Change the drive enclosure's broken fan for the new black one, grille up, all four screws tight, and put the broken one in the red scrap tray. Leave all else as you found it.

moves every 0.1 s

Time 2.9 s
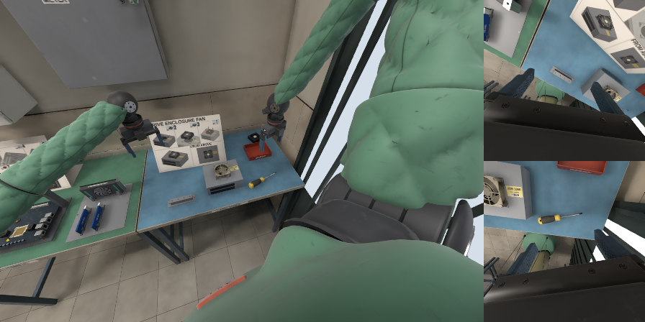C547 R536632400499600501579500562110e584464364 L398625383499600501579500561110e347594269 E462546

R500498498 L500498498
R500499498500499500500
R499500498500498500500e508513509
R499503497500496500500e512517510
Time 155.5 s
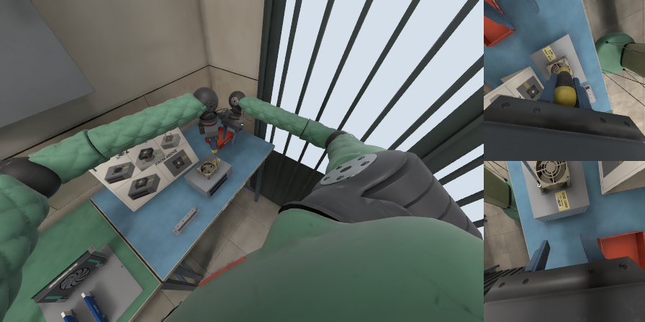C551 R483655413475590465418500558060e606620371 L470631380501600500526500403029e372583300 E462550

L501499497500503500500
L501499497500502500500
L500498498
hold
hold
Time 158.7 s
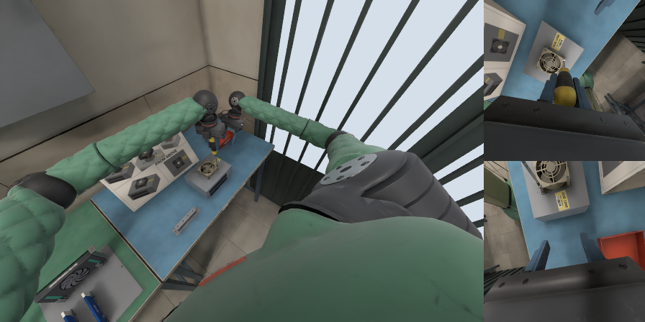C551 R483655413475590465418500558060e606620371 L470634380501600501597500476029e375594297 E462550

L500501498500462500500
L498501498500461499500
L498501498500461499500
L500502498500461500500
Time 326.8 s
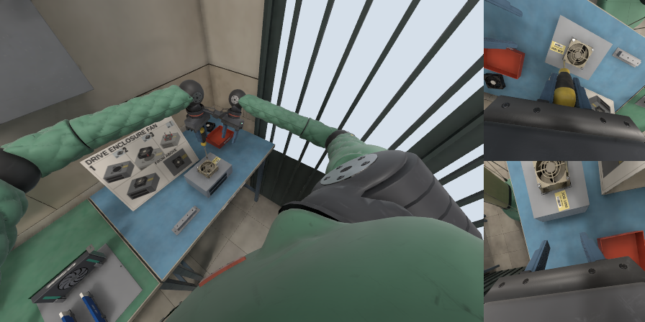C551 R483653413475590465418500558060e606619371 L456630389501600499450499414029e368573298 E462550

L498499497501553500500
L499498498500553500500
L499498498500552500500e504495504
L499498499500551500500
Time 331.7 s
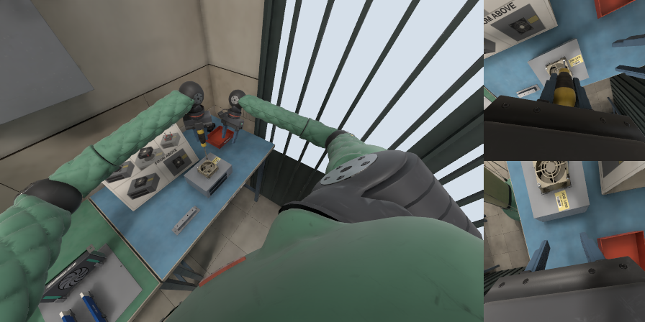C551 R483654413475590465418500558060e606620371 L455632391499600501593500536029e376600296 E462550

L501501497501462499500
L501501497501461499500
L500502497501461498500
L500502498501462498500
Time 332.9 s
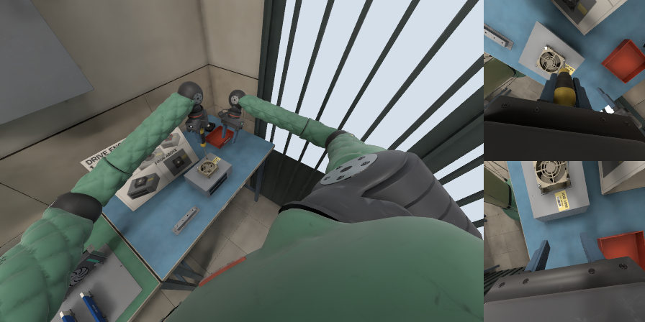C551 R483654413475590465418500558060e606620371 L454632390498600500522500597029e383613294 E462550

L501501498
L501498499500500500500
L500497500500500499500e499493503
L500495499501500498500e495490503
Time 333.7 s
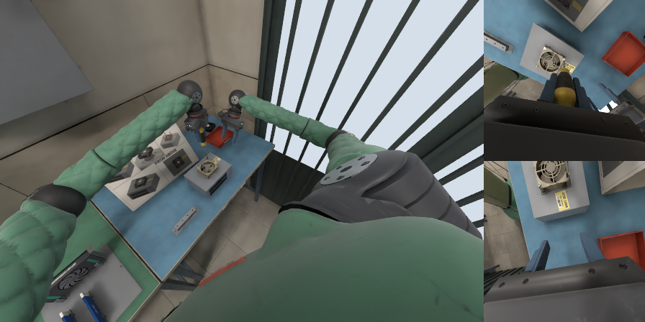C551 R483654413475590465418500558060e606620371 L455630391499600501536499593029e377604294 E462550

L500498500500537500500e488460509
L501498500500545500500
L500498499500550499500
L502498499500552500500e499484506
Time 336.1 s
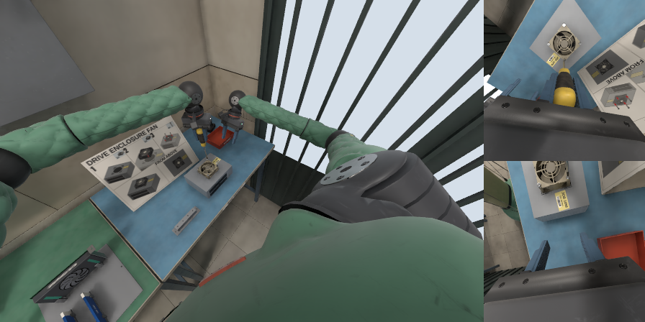C551 R483655413475590465418500558060e606620371 L455631389500600498401500513029e367569298 E462550

L500499497501516500500
hold
hold
hold
L500499498
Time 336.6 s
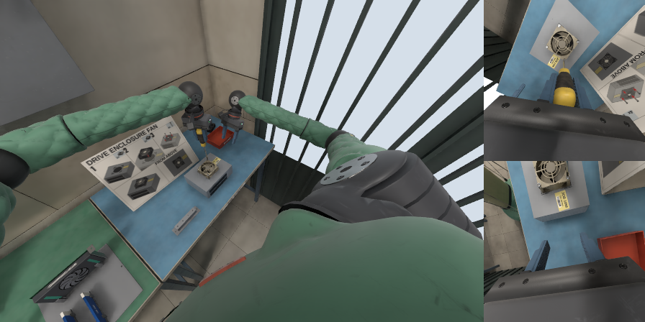C551 R483655413475590465418500558060e606620371 L455631388500600499402500522029e366568298 E462550

L500501498
L500503498
L500505498
L500504498
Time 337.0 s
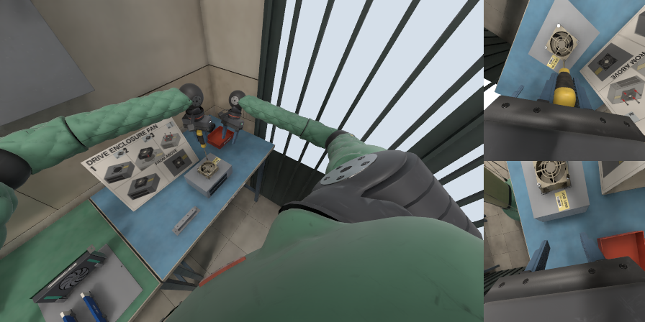C551 R483654413475590465418500558060e606620371 L455632388499600499402499522029e367569298 E462550

L500502499500500499500
hold
hold
L500502499500494499500
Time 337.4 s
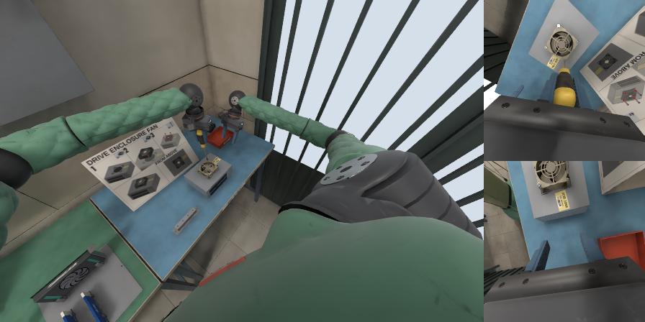C551 R483655413475590465418500558060e606620371 L455632389499600499402500521029e367569298 E462550

L500502499500484499500
L500502498500474499500
L502501497501467500500
L502501497501464500500
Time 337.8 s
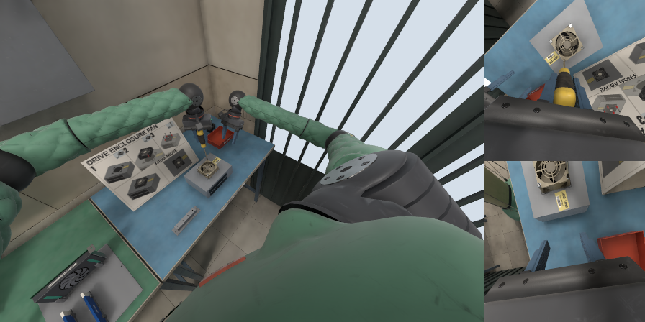C551 R483655413475590465418500558060e606620371 L455632388499600499402499481029e367571298 E462550

L501501498500462499500
L501501498500462499500
L501502498500461499500
L501502498500461499500
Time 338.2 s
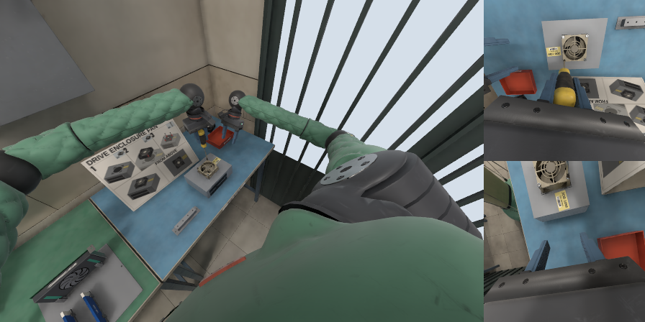C551 R483655413475590465418500558060e606620371 L456632388500600499427500432029e367575298 E462550

L501501500499462499500
L501501500499463499500
L501501499500462499500
L501502497501461499500
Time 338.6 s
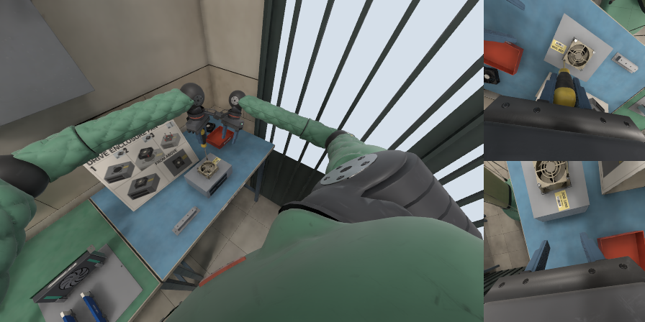C551 R483655413475590465418500558060e606620371 L456632389501600499474499404029e369579298 E462550

L500502499500461499500
L501501499500462499500
L501501499500462499500
L501502499500463499500
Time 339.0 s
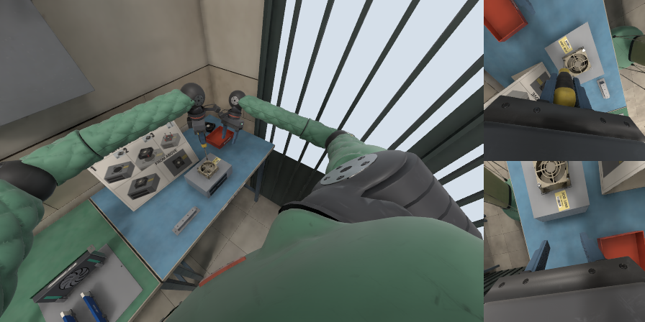C551 R483655413475590465418500558060e606620371 L457632390501600500529500404029e370583298 E462550

L499501499500462498500
L499501499500462498500
L501501499500462499500
L500502498500461499500
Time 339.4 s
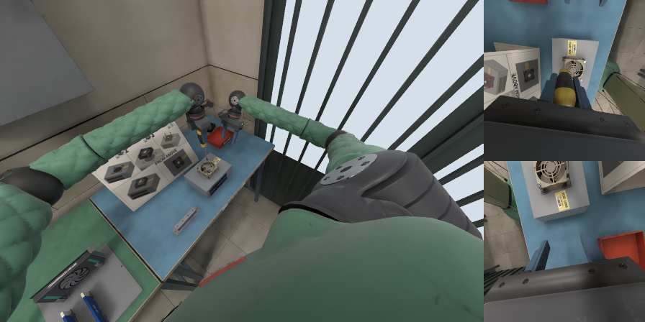C551 R483655413475590465418500558060e606620371 L457632390501600501576500434029e371588297 E462550

L501501499500462499500
L501501498500463499500
L500501498500462499500
L499502499500461498500
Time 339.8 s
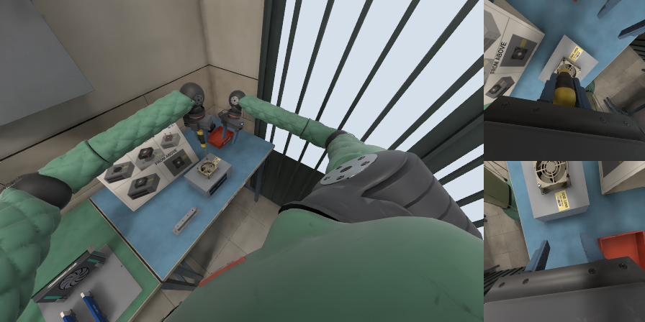C551 R483655413475590465418500558060e606620371 L456632391500600501599500483029e373594296 E462550

L499502498500461498500
L500501498500462499500
L500501498500462499500
L501501498500462499500
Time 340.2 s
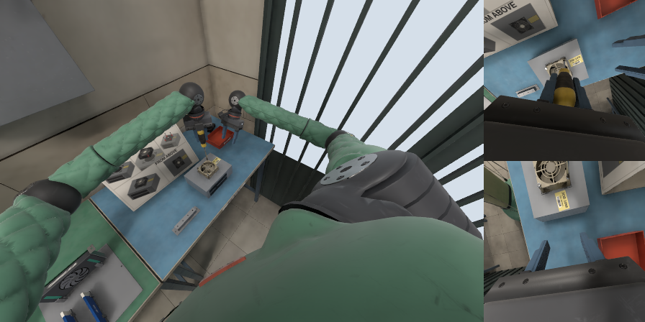C551 R483655413475590465418500558060e606620371 L455632391499600501592501538029e375600295 E462550

L499502498500461498500
L499502498500462498500
L499501497501462498500
L501501497501462499500
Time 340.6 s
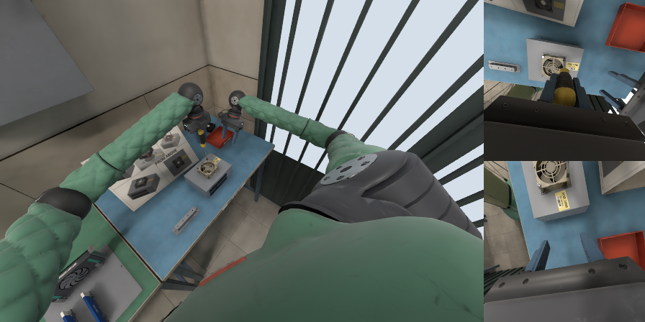C551 R483655413475590465418500558060e606620371 L454632391499600501557500582029e378607294 E462550

L501501498500465499500
L501501498500470499500
L500502499500478498500
L500502498501489498500
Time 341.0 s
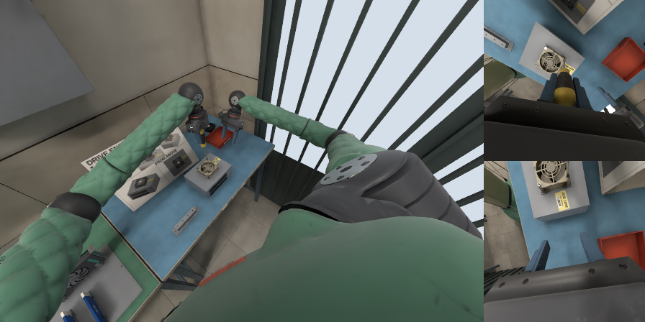C551 R483655413475590465418500558060e606620371 L454632391498600500523501597029e382613294 E462550

hold
hold
hold
L500497499500500499500e500494504
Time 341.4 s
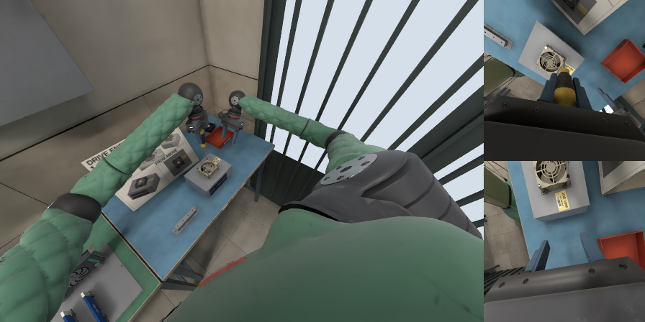C550 R483655413475590465418500558060e606620371 L454632391498600500522500598029e382613293 E462550

L501496499e497490504
L501494499e496488504
L501493498501502499500e495485504
L501494498501511499500e488474505
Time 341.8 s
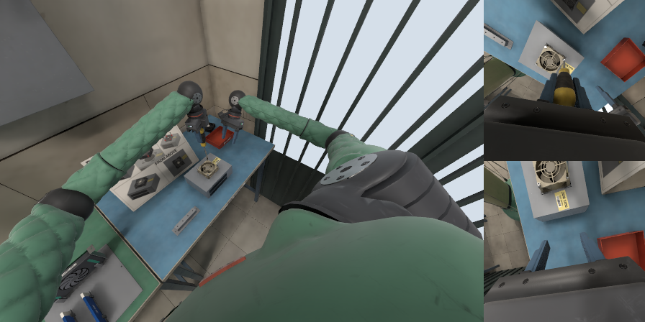C551 R483655413475590465418500558060e606620370 L455631390499600500525500597029e379608294 E462550

L501496497501522500500e483458508
L501497499500534500500e485457509
L499497500500543499500
L499498500500549499500e498481506
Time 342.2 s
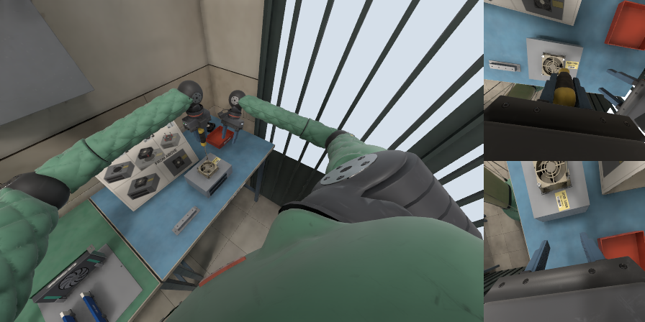C551 R483654413475590465418500558060e606620371 L455630391500600501571499571029e372593296 E462550

L501498498501552500500
L502498498501553500500
L501498498500553500500
L501497498500552500500e502485507
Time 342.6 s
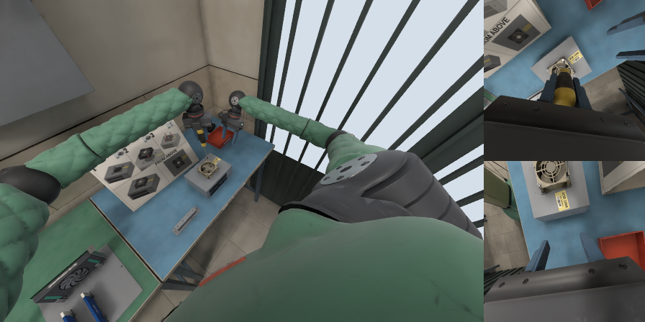C551 R483655413475590465418500558060e606620371 L456631390501600501600499499029e370587297 E462550

L501498498500553500500
L500498498501552500500
L501498497501552500500
L501498498500553500500e503488505
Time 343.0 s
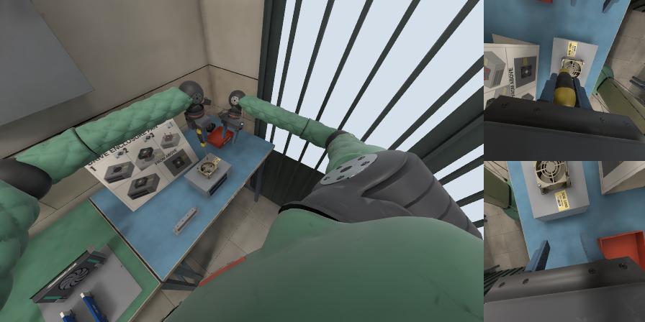C551 R483654413475590465418500558060e606620371 L457631390502600501571499429029e369581297 E462550

L500498498500554500500
L500498496501552500500
L500498496501552500500
L500498498500553500500e503491505
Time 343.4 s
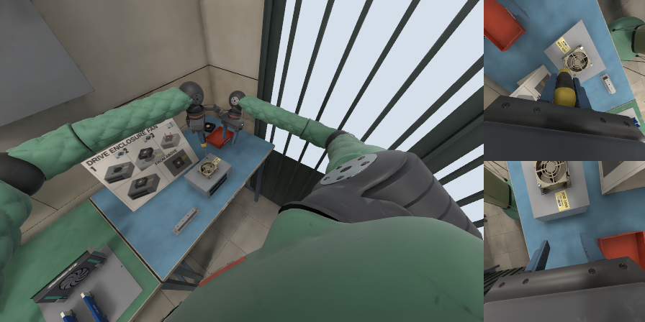C551 R483655413475590465418500558060e606620371 L457631389502600500500500400029e368577298 E462550

L499498498500552500500
L499498496501553500500
L499498496501554500500
L498498496501554500500e503492504
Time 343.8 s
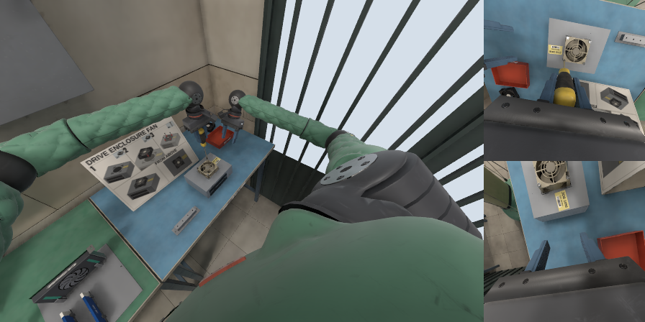C551 R483654413475590465418500558060e606620371 L456630388501600499429500430029e367572298 E462550

L499498499500552500500
L499498499500553500500
L499499499500552500500
L498498498501544500500e503495503
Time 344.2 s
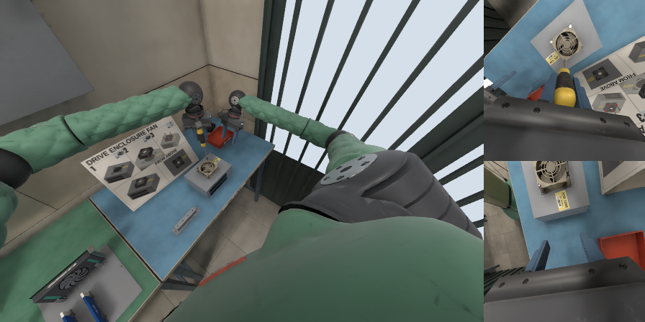C551 R483654413475590465418500558060e606620371 L455631388500600498400500498029e367569298 E462550

L499498498501534500500
L499497499500519499500
hold
L500498498500501500500
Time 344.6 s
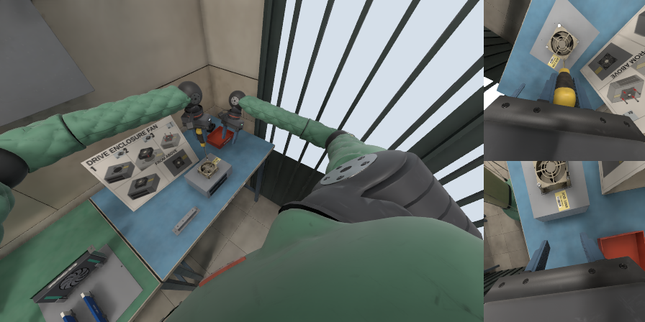C551 R483655413475590465418500558060e606620371 L455631389500600498402501522029e366568298 E462550

hold
hold
hold
L500499498
L500501498
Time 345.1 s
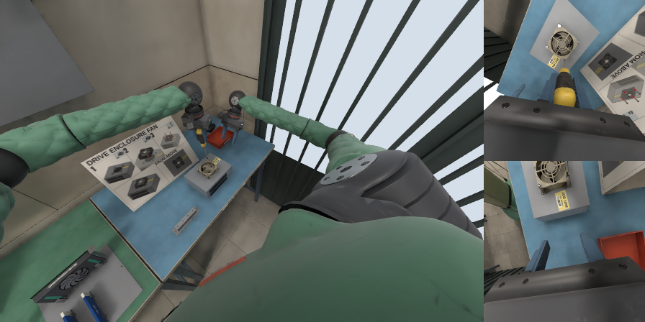C551 R483655413475590465418500558060e606620371 L455631388500600499402500522029e366568298 E462550

L499503498
L499504498
L500504498
L501504498
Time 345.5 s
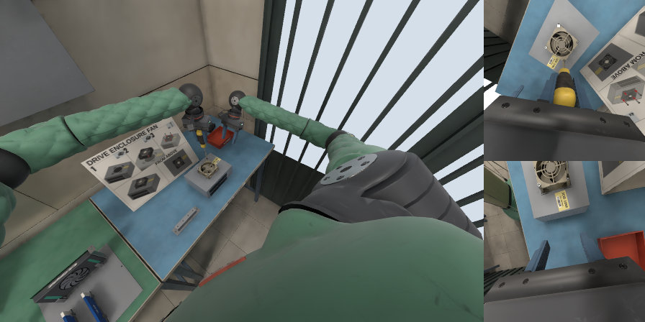C551 R483655413475590465418500558060e606620371 L455632389500600499402500522029e366569298 E462550

hold
L500503499
L500502498500497499500
L500502498500487499500
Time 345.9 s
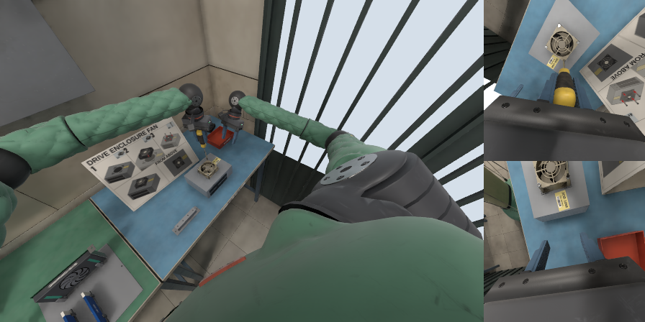C551 R483655413475590465418500558060e606620371 L455632389500600499402500518029e366569298 E462550

L502502498500477500500
L502502498500469500500
L501502498500464499500
L501501498500462499500
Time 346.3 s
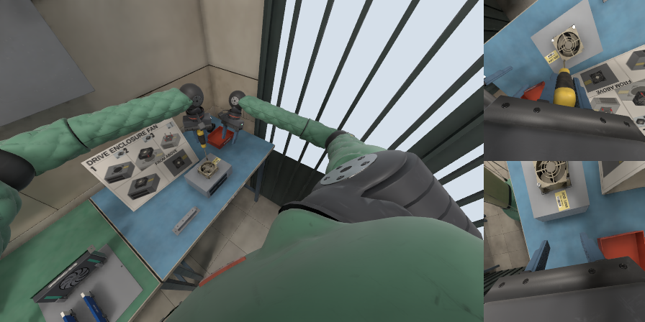C551 R483655413475590465418500558060e606620371 L455632389500600498404500471029e367571298 E462550

L501501498500461499500
L501501498500462499500
L501501498500461499500
L501502498500460499500
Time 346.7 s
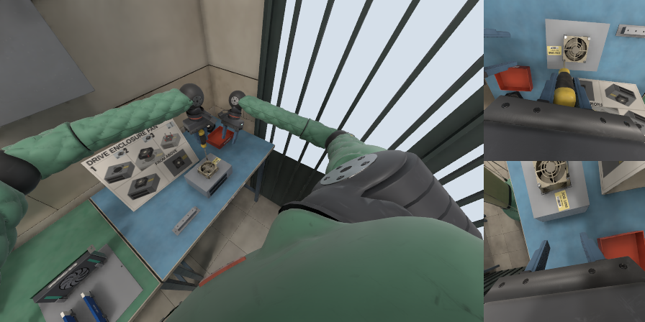C551 R483655413475590465418500558060e606620371 L456632388501600499435500424029e367575298 E462550

L501501498500460499500
L501501499499461499500
L501502499499462499500
L501502499499462499500
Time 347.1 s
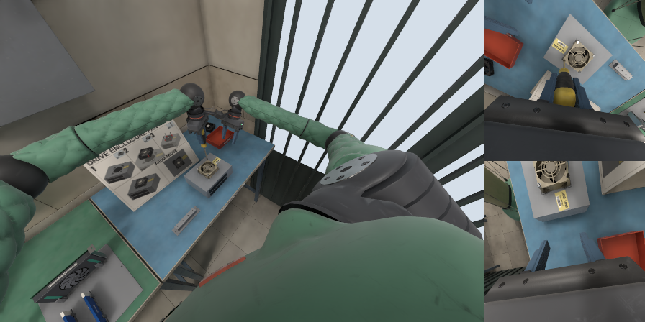C551 R483655413475590465418500558060e606620371 L456632389501600500486500401029e368579298 E462550

L501501498500461499500
L501501498500461499500
L500501500499461499500
L499502499499461498500
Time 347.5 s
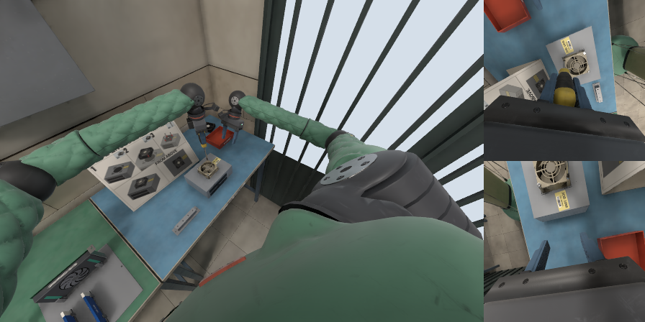C551 R483655413475590465418500558060e606620371 L457632390501600500542500409029e370583297 E462550

L501501498500461499500
L500502498500462499500
L501501499499462499500
L499501499499461498500
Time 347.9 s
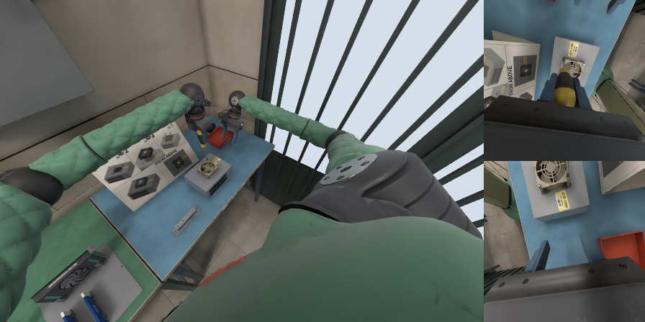C551 R483655413475590465418500558060e606620371 L456632390500600501584501446029e371588297 E462550

L501501498500461499500
L500502498500461499500
L501501498500461499500
L499501498500462498500
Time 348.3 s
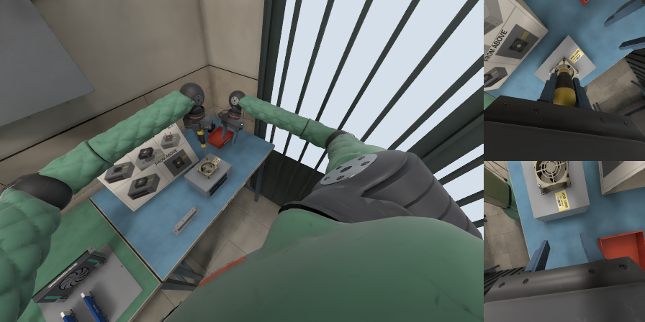C551 R483655413475590465418500558060e606620371 L456632391499600502600501500029e373594296 E462550

L499501498500462498500
L499501499499461498500
L501502498500461499500
L501501498500461499500
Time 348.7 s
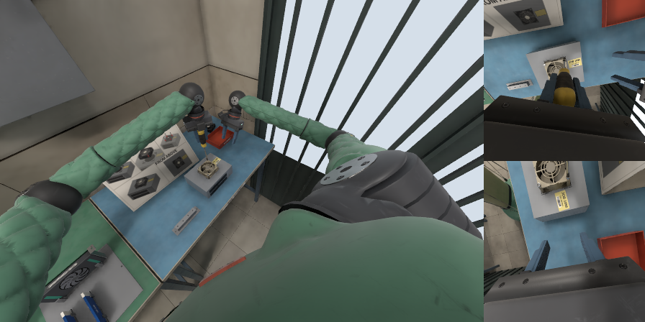C551 R483655413475590465418500558060e606620371 L455632391498600502584501554029e375600295 E462550

L499501498500467498500
L500501498500472498500
L500501498500482498500
hold
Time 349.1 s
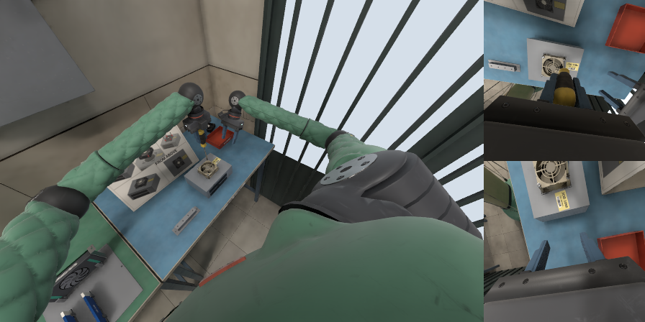C551 R483655413475590465418500558060e606620371 L455632391499600501561500579029e378605294 E462550

hold
hold
L501497498e500494504
L501494498e497488505
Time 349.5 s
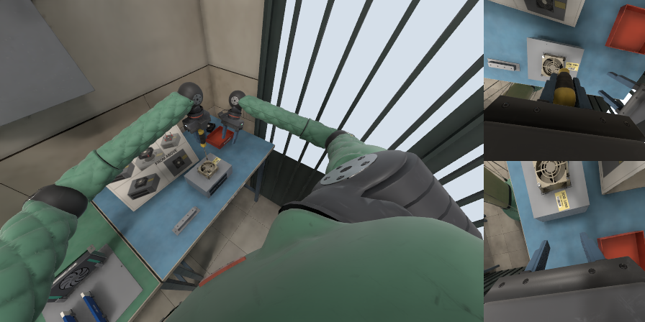C551 R483654413475590465418500558060e606620371 L455632391499600501561500579029e377604294 E462550

L501491498e497486505
L500490498e498484505
L499488498e495478506
L499485496e493473507
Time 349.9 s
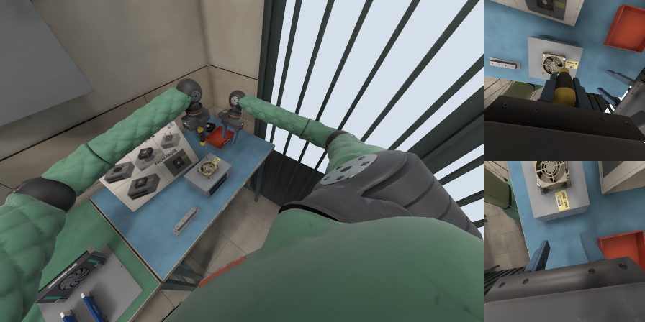C551 R483654413475590465418500558060e606619371 L455628390500600501561499579029e374597295 E462550

L495487489501502500500e490480501
L491491483500503500500e485481494
L487496475500505500500e480482490
L485498471500506500500
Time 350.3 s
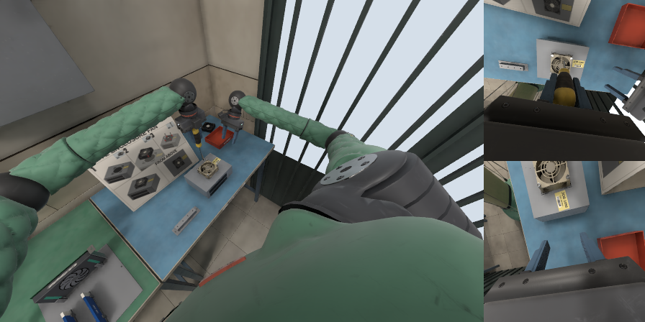C551 R483655413475590465418500558060e606620371 L451625382500600502566499575029e365587292 E462550

L485499470500506500500e481500483
L486499470500506500500
R500498498500501500500 L486500470500506500500
R499498497501502499500 L485500471499505500500
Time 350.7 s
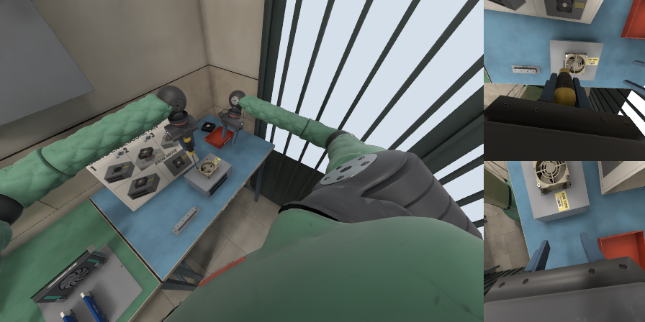C551 R483654413475590465419500559060e607620371 L445626371500600502572499569029e356588283 E462550

R497498495501505498500 L484500471499505500500
R495497493501507498500 L485500469500506500500
R494496491502509497500 L485499469500507500500e483500478
R493495489502512496540 L485498469500506500500
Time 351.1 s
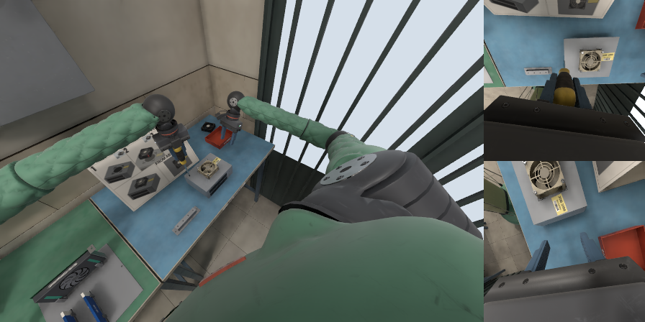C551 R481654410475592470426502568060e607620371 L438627358500600502578499562029e348589273 E462550

R492496487502514495540 L485499469500506500500
R492497487503515495540 L485500470500506500500
R492495487503515495540 L485500472499505500500
R492495487503516494500 L486500472499506500500
